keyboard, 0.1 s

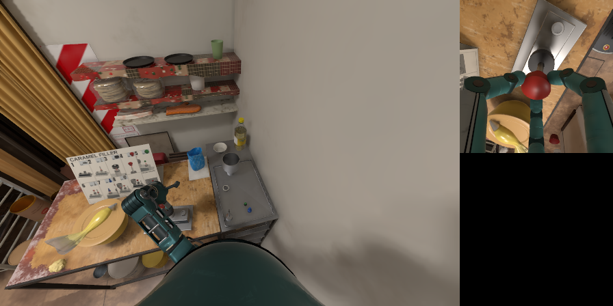R -313 687 302, -8 99 10, -1 10 -100, 33, tips 0 -25 151, 22 13 151, -21 12 151. Base. Head 0 48. Camera 1733, 0 74 67, 100 0 0

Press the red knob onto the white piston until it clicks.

> f3 s1 x15
